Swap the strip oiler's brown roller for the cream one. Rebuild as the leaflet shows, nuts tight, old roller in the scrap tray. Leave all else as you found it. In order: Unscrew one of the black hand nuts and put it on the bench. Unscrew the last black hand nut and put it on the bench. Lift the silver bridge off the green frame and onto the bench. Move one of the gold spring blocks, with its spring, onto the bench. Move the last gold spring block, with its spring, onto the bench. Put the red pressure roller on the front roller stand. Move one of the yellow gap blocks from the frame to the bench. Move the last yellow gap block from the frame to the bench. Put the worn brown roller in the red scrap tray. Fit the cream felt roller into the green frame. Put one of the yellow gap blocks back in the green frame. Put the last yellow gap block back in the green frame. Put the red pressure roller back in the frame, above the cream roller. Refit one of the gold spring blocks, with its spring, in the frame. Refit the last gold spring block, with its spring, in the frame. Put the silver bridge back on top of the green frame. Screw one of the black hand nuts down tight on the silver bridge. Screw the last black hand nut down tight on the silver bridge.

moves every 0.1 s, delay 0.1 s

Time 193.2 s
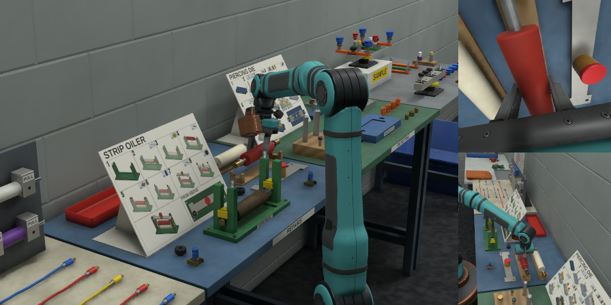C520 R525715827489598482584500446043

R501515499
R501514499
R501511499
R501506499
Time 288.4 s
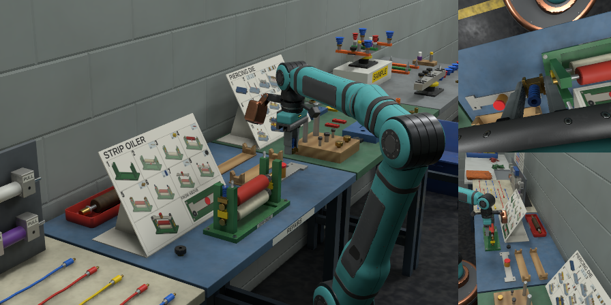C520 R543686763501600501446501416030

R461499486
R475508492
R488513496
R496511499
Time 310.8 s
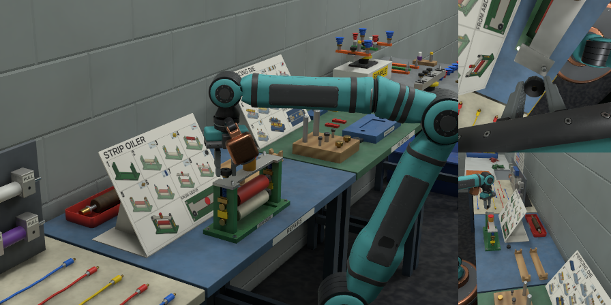C520 R502679702499600500598501519030

R505511504
R502516501
R501512500
hold
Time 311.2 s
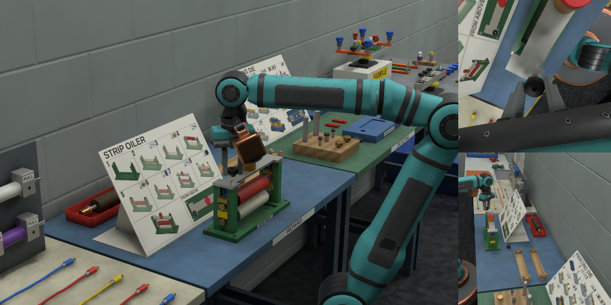C520 R503683703500600500598500519030

hold
hold
R500502500
R500505500
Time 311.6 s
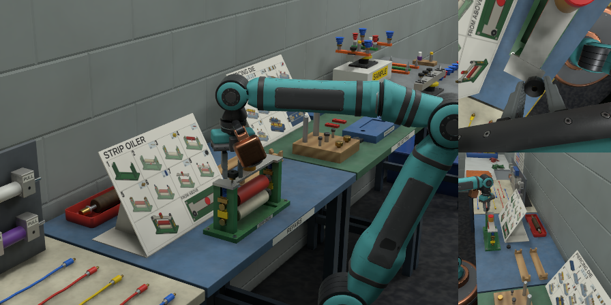C520 R503684704500600500598500519030

R500507500
R500506500500499500500
hold
hold
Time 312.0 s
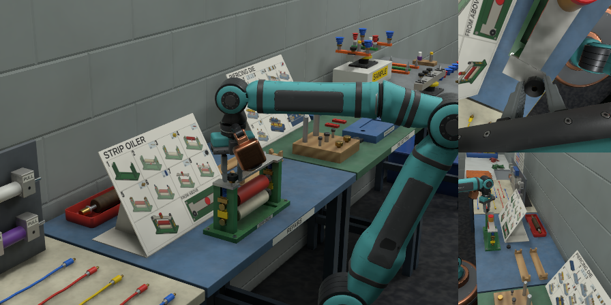C520 R503686703500600500598500520030

R501500500
hold
hold
R500499500500523500500
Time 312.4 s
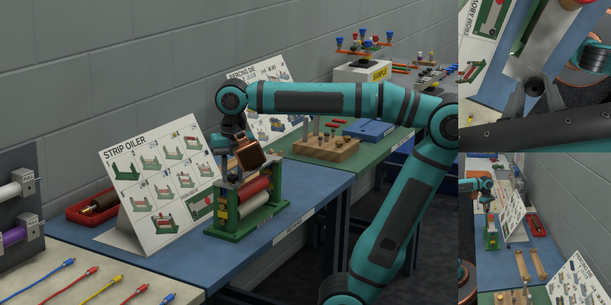C520 R503686703500600500598500520030

R500499500500545500500
R500500500500560500500
R500500500500563500500
R500500500500564500500
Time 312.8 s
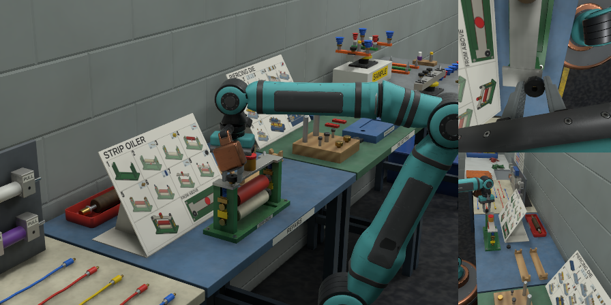C520 R503686703500600500590500457030

R501500500500564500500
R501500500500563501500
R501500500500563501500
R501500500500563500500
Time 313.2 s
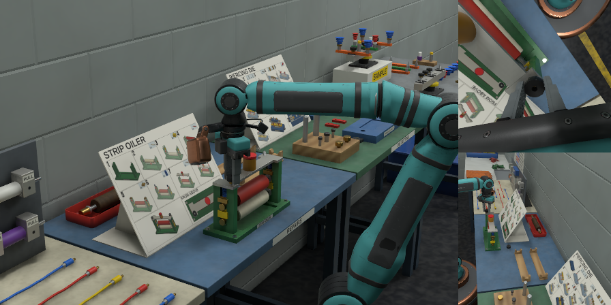C520 R503687703500600500532500405030

R501500500500564500500
R501500500500564500500
R501500500500564500500
R501500500500563500500
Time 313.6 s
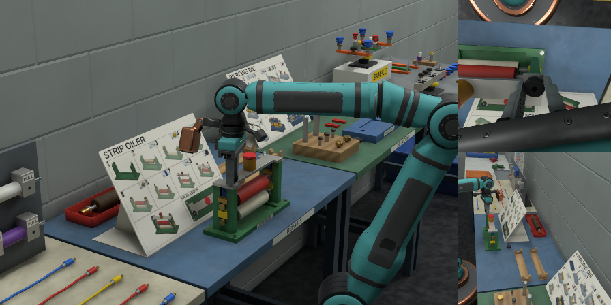C520 R503687704500600500453500412030

R501500500500563500500
R501500500500563500500
R501500500500564500500
R500500500501564500500
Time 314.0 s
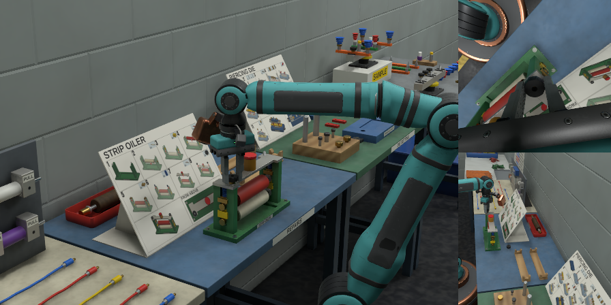C520 R503687704500600500404500473030

R500500500501564500500
R500500500500563500500
R500500500500563500500
R500500500500564500500
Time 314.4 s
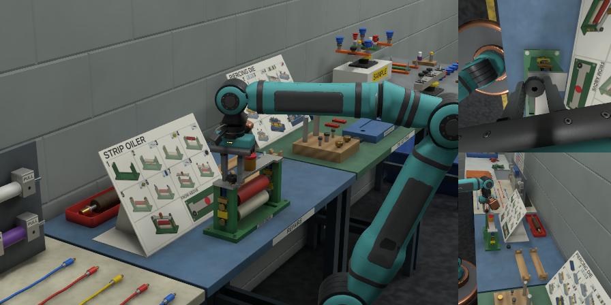C520 R503687704500600500414500550030

R500500500500564500500
R500500500500564500500
R500500500500560500500
R500500500500541500500
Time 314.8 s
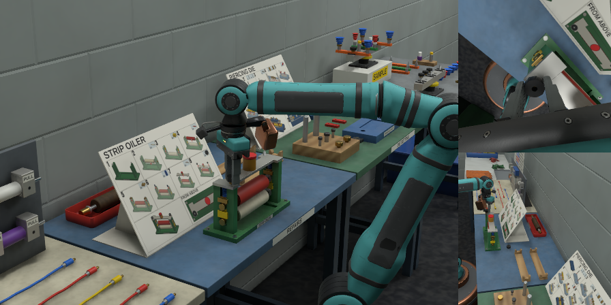C520 R503687704500600500476500597030

R500500500500520500510
hold
hold
hold
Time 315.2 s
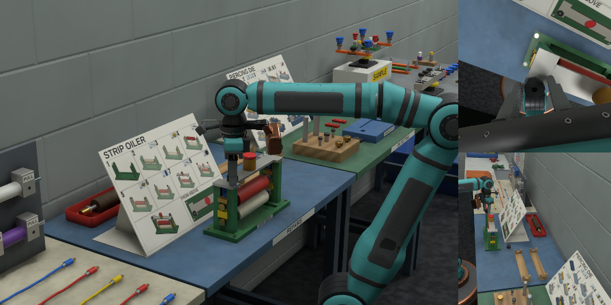C520 R503687704500600500494500600040

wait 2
R501499500500476500500
R501499500500453500500
R501499500500438500500
R500499499500435500500
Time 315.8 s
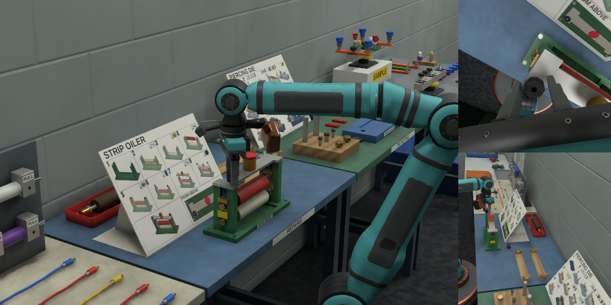C520 R503687704500600500459500591040

R500499499500435500500
R500499500501434500500
R501499500501434501500
R501499500500434501500
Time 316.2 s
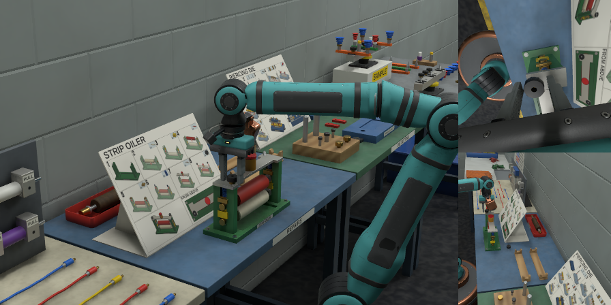C520 R503687704500600500405500531040

R501499499500435500500
R501499500500435500500
R501499500500435500500
R501499500500434501500
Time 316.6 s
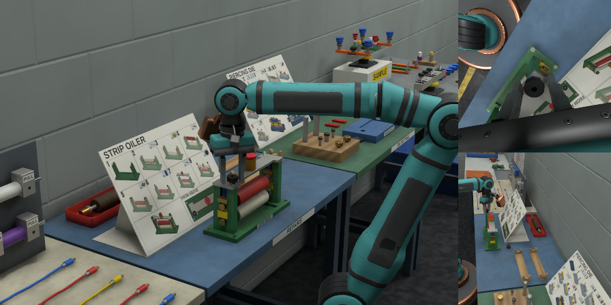C520 R503687704500600500413500451040

R501499500500434501500
R501499500500434500500
R501499500500435500500
R500499500500435500500
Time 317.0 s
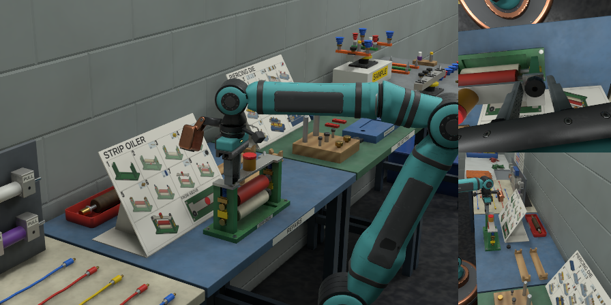C520 R503687704500600501478501402040

R500499500500435500500
R500499500500434500500
R501499499500434500500
R501499499499435500500
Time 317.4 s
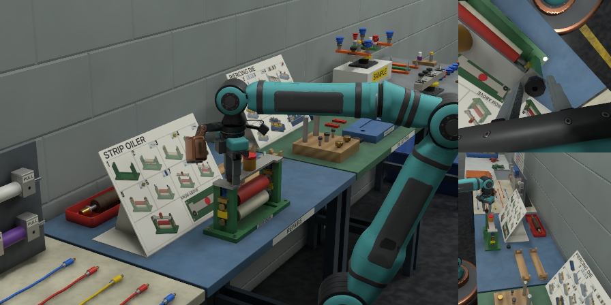C520 R503687704500600501557501418040

R501499500500435499500
R500499500500435499500
R500499500500434499500
R501499500500434500500
